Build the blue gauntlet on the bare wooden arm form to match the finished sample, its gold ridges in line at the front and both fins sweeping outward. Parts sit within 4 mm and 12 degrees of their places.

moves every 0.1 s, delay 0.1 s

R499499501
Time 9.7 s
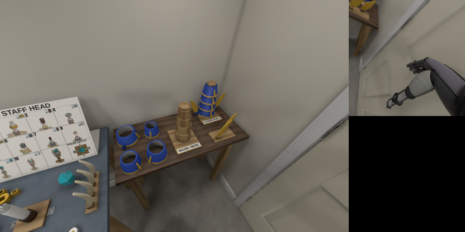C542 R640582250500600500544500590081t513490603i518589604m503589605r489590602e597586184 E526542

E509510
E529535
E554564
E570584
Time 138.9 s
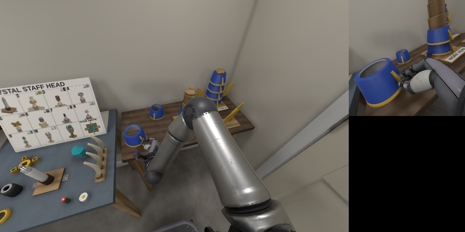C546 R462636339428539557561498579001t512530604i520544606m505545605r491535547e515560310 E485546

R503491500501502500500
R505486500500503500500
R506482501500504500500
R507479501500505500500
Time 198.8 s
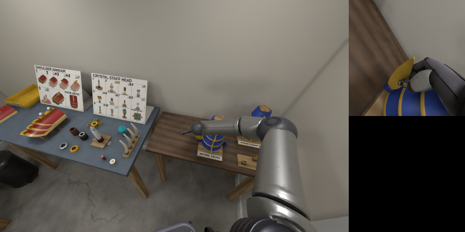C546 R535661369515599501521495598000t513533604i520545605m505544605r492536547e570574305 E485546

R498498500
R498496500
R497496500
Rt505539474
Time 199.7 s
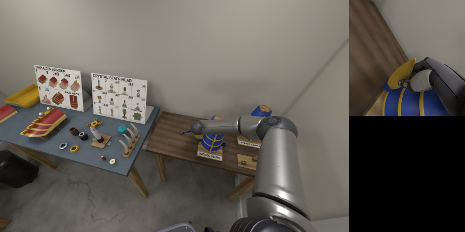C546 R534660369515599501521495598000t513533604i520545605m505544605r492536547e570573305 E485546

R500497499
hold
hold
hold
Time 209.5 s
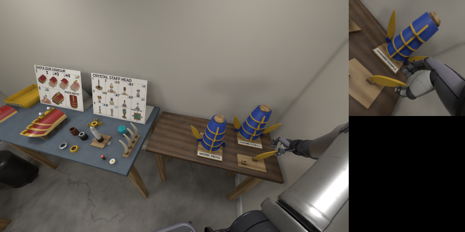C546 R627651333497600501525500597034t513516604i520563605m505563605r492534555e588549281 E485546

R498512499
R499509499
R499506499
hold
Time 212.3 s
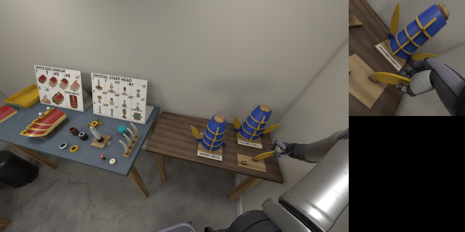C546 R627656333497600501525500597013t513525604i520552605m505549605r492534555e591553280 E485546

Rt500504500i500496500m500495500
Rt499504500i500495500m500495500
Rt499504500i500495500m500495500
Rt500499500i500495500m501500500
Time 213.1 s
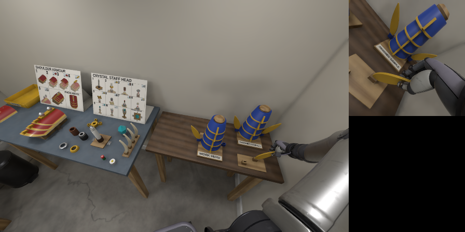C546 R627656333497600501525500597001t513531604i518544605m505544605r492534554e591553280 E485546

Ri497481489
Rt506538475m498480487r500500498
Rr500500498
Rr500500498
R498497500
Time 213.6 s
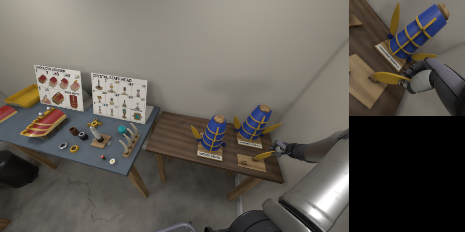C546 R627656333497600501525500597000t513532604i519544605m505544605r492534551e591553280 E485546

R498494500m498480486r500500498
R499491500
R499488499
R499486499r500501498
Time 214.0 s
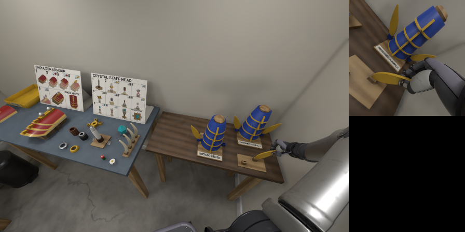C546 R627654333497600501525500597000t513532604i519544605m505544605r492534549e590552281 E485546

R499485499
R499485500
R499485500
R499487499t504537475r500501499
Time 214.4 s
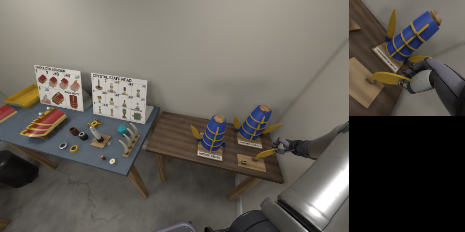C546 R627649333497600501525500597000t513532604i519544605m505544605r492535547e587548282 E485546

R498489499
R499492499
R499494500
R499496500
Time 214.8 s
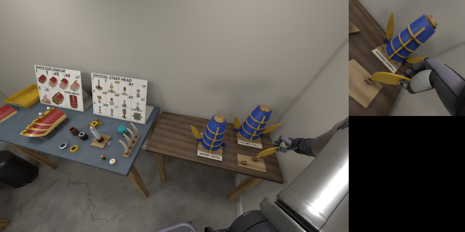C546 R627646333497600501525500597000t513532604i519544605m505544605r492536546e585546283 E485546

hold
hold
hold
R494497503
R489494507
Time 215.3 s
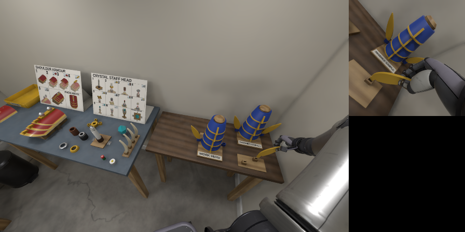C546 R627645334497600501525500597000t513532604i519544605m505544605r492536546e585545283 E485546

R483490512501499499500e495491499
R478488515t504537476m498479486
R473489518501499498500
R469492520501499498500
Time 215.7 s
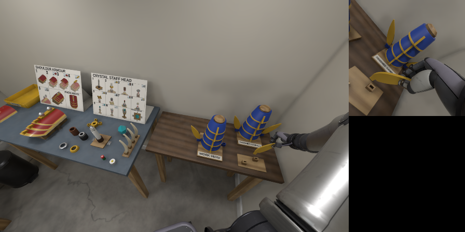C546 R620642339498600502524499597000t513532604i519544605m505544605r492536546e583541283 E485546

R466496520501499498500e493493502
R465497520502498499500e487494510
R464498520501498498500
R463499520501498498500
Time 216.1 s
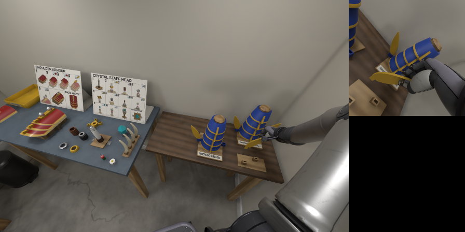C546 R609641346500600503522497597000t513532604i519544605m505544605r492536546e578539285 E485546

R463499519501499498500
R463499517502499499500
R464499515502499499500
R465500514
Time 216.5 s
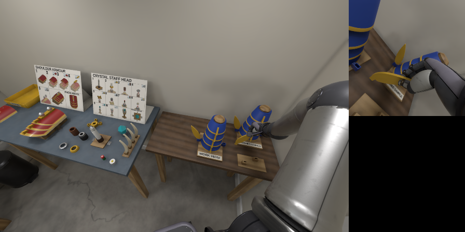C546 R596641353502600505521495598000t513532604i519544605m505544605r492536546e568537293 E485546

R469502511t503536477i496482490
R474504508
R480505505
R485504503
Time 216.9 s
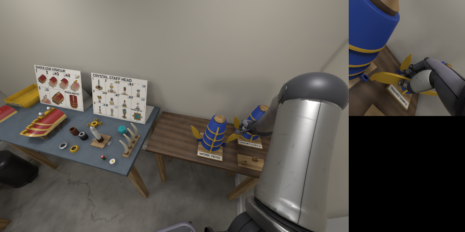C546 R587642356503600505520494598000t513532604i520544605m505544605r492536546e559538299 E485546

R491502501
hold
hold
hold
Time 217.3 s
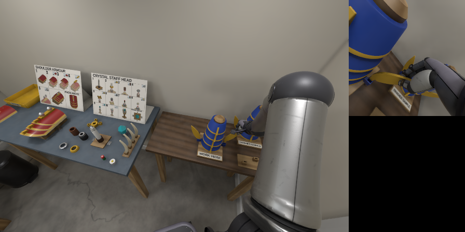C546 R585643357503600505520494598000t513532604i520544605m505544605r492536546e557538300 E485546

R499499500500500499500
hold
R499500499
hold
R500502498500501499500
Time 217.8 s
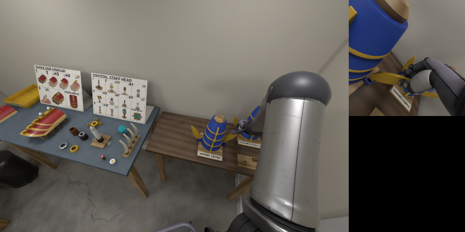C546 R585643357503600505520494598000t513532604i520544605m505544605r492536546e556538300 E485546

R500504498501501499500
R500505498501501499500
R500505498501501499500
R500504499
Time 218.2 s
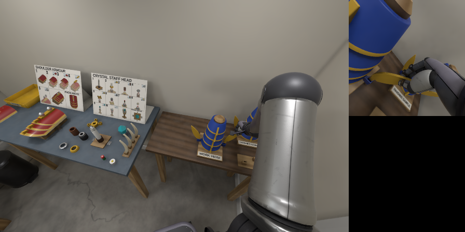C546 R585645356505600506521493597000t513532604i520544605m505544605r492536546e554540302 E485546

hold
R499501500
hold
hold
R499499499
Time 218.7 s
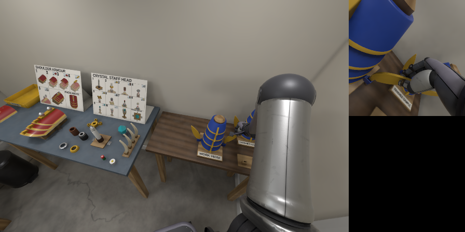C546 R585646356505600506522493597000t513532604i520544605m505544605r492536546e553541303 E485546

Rt503536477m498478484
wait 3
R499500499
R499501499
R499502499
R499502499
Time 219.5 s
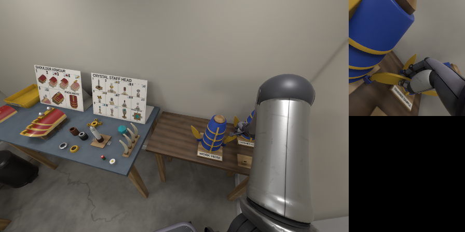C546 R585646356505600506522493597000t512532604i520544605m505544605r492536546e553541303 E485546

R499503499
R499504499
R499504499
R499504499
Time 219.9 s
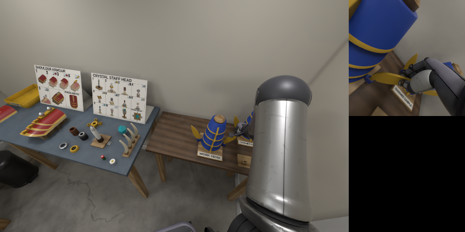C546 R585648356505600506522493597000t512532604i520544605m505544605r492536546e553542304 E485546

hold
R499501499
hold
hold
hold
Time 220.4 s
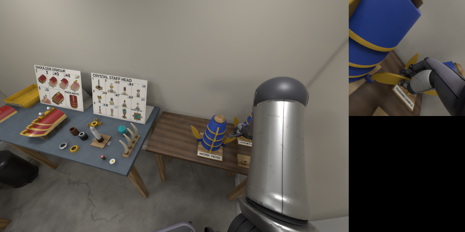C546 R585649356505600506522493597000t512532604i520544605m505544605r492536546e553543304 E485546

R499500499
R499501499
R499503499
R499504499
R499504499
R499504500
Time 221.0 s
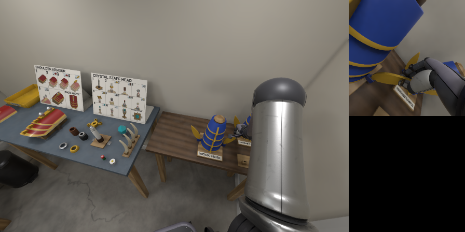C546 R585650356505600506522493597000t512532604i520544605m505544605r492536546e553544305 E485546

R499504500
R500503499
R500502499
R499501499
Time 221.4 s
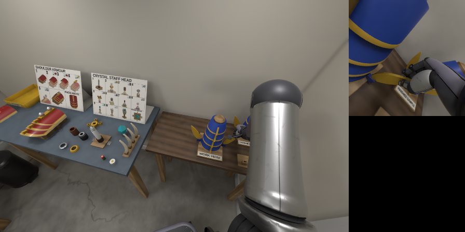C546 R585652356505600506522493597000t512532604i520544605m505544605r492536546e553546305 E485546

Rt502536478
hold
hold
hold
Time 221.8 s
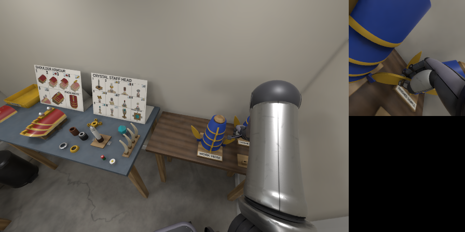C546 R585652356505600506522493597000t512532604i520544605m505544605r492536546e553546306 E485546

hold
Rt501529485i497487493m498483488
Rt500511496i499495498m500494497
Rt500499500i501501500m500501500
Rt500498500i501502500m500502500
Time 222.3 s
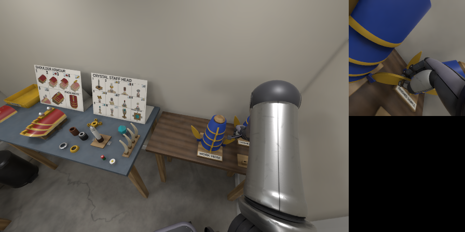C546 R585652356505600506522493597001t512531604i519544605m506544605r492536546e553546306 E485546

Rt500497500i501503500m500503500
Rt500497500i500504500m500504500
Rt500489500i500512501m499514500r500499504
Rt500482500i500520500m499520500r500498506
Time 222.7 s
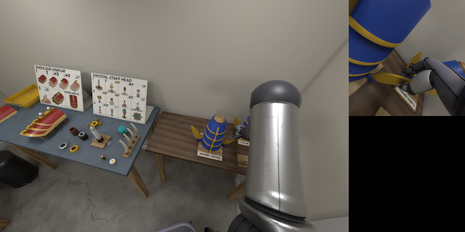C546 R585652356505600506522493597009t512527604i520548605m506548605r492536546e553546306 E485546

Rt500477500i500525500m500523500r500498507
Rm500518500
Rr500500503
Rt501496500r500500502
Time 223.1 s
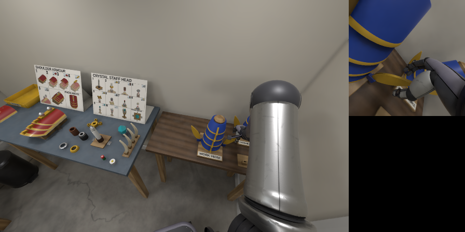C546 R585652356505600506522493597056t512505604i520573605m505573606r492534554e553546306 E485546

hold
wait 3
R500498499
R500493499
R500485499
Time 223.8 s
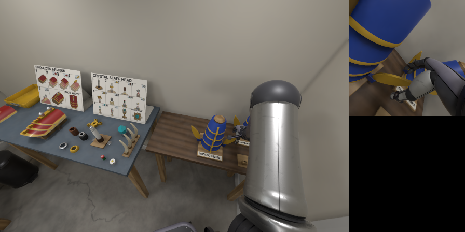C546 R585652356505600506522493597060t513502604i520575605m505576605r492534555e553546305 E485546

R499475499
R499468497
R501464491
R503464483
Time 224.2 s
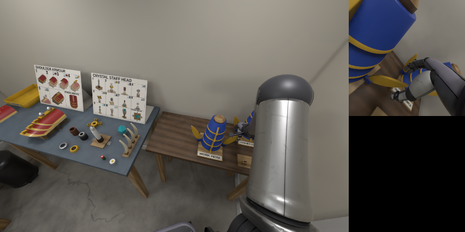C546 R585644356505600506522493597060t513502605i520575605m505576605r492534555e554537300 E485546

R507468473e504471475
R510474466
R512481462
R514486460
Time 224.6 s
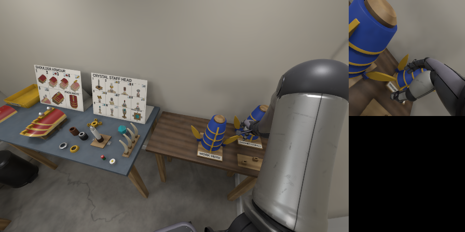C546 R588633347505600507522492597060t513503605i520575605m505576605r492534555e555528292 E485546

R514490460
R514493461
R512496466
R510497471
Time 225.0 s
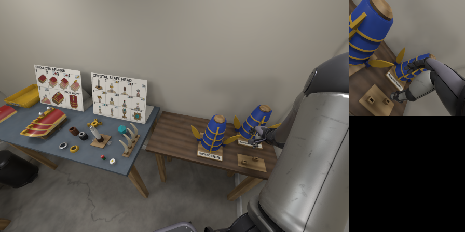C546 R593629333505600507522492597060t513503605i520575605m505576605r492534555e559523285 E485546

R508499478
R506499484
R503499491
R501499496
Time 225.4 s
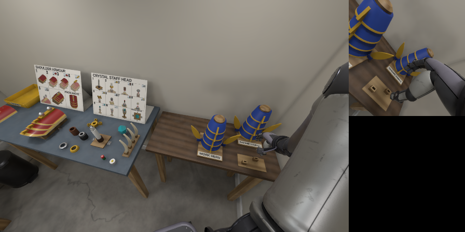C546 R596629326505600507522493597060t513503605i520575605m505576605r492534555e560522283 E485546

hold
hold
hold
hold
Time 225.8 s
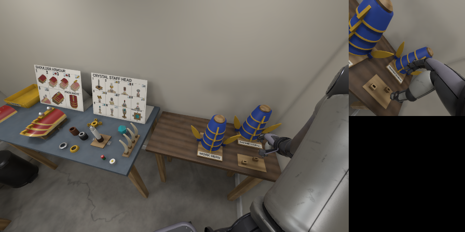C546 R596629325505600506522493597060t513503605i520575605m505576605r492534555e561522282 E485546

hold
hold
hold
hold
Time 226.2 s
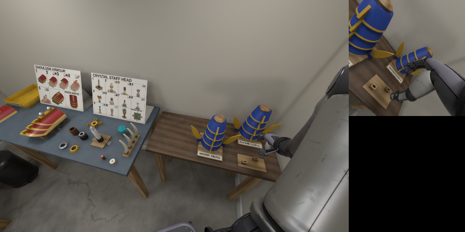C546 R596629325505600506522493597060t513503605i520575605m505576605r492534555e561522282 E485546

done
